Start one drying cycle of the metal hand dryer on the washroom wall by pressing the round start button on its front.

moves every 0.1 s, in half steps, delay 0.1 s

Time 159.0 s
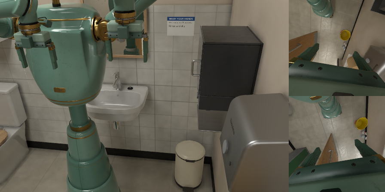C528 R401581462499600499599501483110e331536482 L483570448500600500598500483110e516516513

hold
R498502501 L498502501
R500512500e499498506 L498512501e491498504
R500524500e501502509 L500524500e484504508
R498532501e500516507 L500532500e484516508
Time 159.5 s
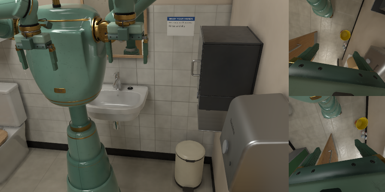C528 R401583462499600499599501483110e331536482 L483572448500600500598500483110e515515513

R498542501e499526506 L500540500e489526505
R500552500e499532503 L501552502e492532503
R500550500e498534501 L500550500e494534502
R501542502e500534500 L500542500e496534501
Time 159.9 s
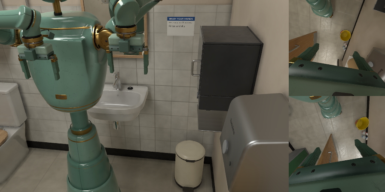C528 R401593462499600499599501483110e331541483 L484583448500600500598500482110e513521514

R501536502e501530502 L498536501e494532502
R499538503e501532502 L499538503e494534502
R498540501e498536501 L499540503e496536501
R500540500e499536498 L500540500e497538499
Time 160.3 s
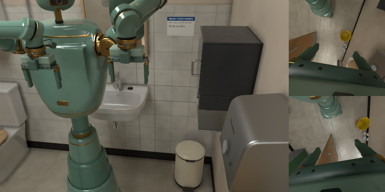C528 R401602462499600499599501483110e331548483 L483591448500600500598500483110e512528514

R500538500e500534500 L500538500e497536499
R500538500e500532500 L500538500e496534501
R498540501e499534498 L498538501e496536501
R498540501e499536498 L498540501e497538499
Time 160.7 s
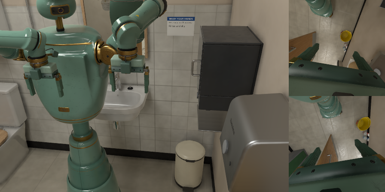C528 R401611462499600499599501483110e331556483 L483600448500600500598500483110e511536514

R500540500e499536498 L500542500e497538499
R500538500e499534498 L500538500e496536501
R501538502e499534498 L501538502e497536502
R499536503e499532498 L499536503e497536502
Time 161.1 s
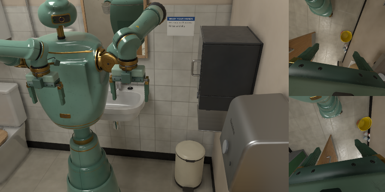C528 R401620462499600499599501483110e331564483 L483609448500600500598500482110e510544514

R499530503e500530500 L499530503e494534502
R498520501e501522502 L499520503e493526504
Re501506502
hold
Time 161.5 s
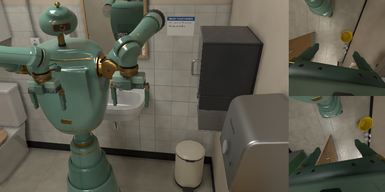C528 R401625462499600499599501483110e331570483 L483615448500600500598500483110e509552515

hold
hold
hold
L509502492498500494478
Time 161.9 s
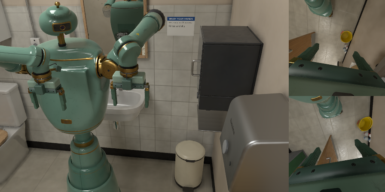C528 R401625462499600499599501483110e331570483 L483615448500600500598500483110e509551515

R501500502 L522502483495500486460e500506490
L533506473492500481473e508514483
L541508465490500475474e510518479
L550510456489500469500e510522472
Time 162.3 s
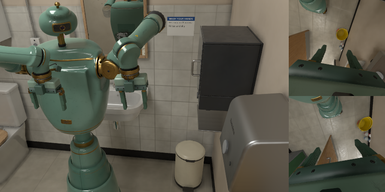C528 R401625462499600499599501483110e331570483 L489616444511599496598488483052e510553513

L556510450486500466478e506518469
L557508449485500464500
L558508451484500462478
L558506451484500462500
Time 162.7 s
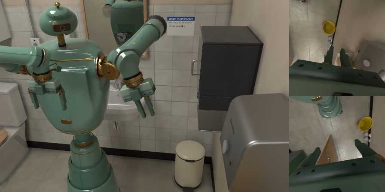C528 R401625462499600499599501483110e331570483 L501618433536592487591462485008e510556506

L558504451485502464500e490508471
L557504452485502464500e503522469
L558504451484500462500e504524466
L558504451483500464500e495518465
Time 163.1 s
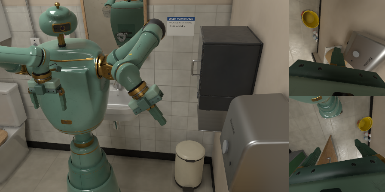C528 R401625462499600499599501483110e331570483 L514620423560577479577438490000e509558500

L557504452485500464500e490516463
R498500501 L554504451485502464500
L554502451484502462500e493528461
L557502452484500462500e500540461
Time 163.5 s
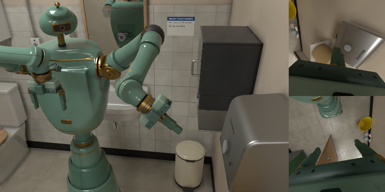C528 R401626462499600499599501483110e331570483 L528621410580553471555416499000e506564489

L558504453485500464500e497538461
L551504461488502467500
L539504469489502473500
L529504478491502480500
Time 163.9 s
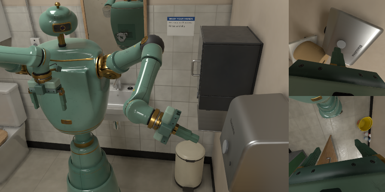C528 R401625462499600499599501483110e331570483 L539622402589532468535407505000e506569482

L522502485493502486500
L513500494497500492500
hold
L498500501
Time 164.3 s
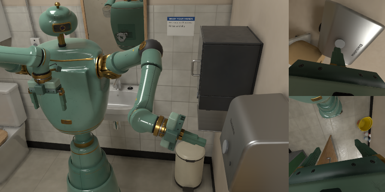C528 R401625462499600499599501483110e331570483 L543623400592523467527404509000e504573479

hold
L502498499
L515498494
L534500489
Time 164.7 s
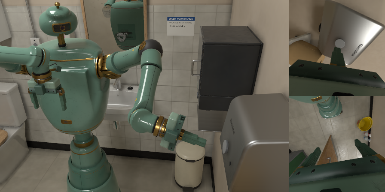C528 R401625462499600499599501483110e331570483 L543623399591523466527404509000e504573478

L549502486
L553504486
L543502488
L529500493
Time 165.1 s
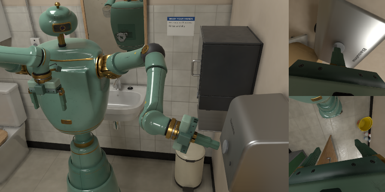C528 R401625462499600499599501483110e331570483 L553624396592523467527404509000e506576478

L518500498
L512500499
L510500500
hold
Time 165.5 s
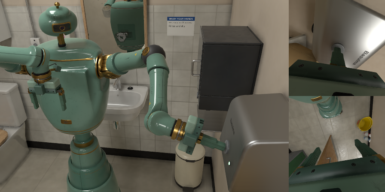C528 R400625462499600499599500483110e331570483 L556624395591523466527404508000e507578478

hold
L483496504
L458494509499500498540
L432490514499500498540
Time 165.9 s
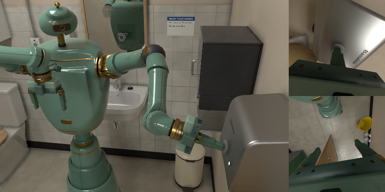C528 R401626462499600499599501483110e331570483 L554623396591522466527404509000e507578478

L416486518500500500540e487478502
L410484517500500500540e496490501
L416488516500500500540e493496497
L439492513500498500533e492500496
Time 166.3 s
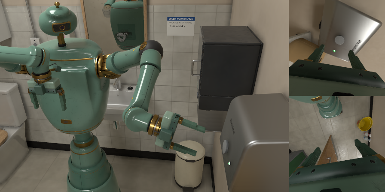C528 R401626462499600499599501483110e331570483 L534621399591522466526404509089e504573478

L455494509e498504497
L475496505
L492498503500500500500
hold
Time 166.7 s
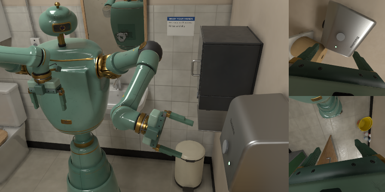C528 R401625462499600499599501483110e331570483 L528620400592522466526404509110e504574477

hold
hold
hold
L499496503
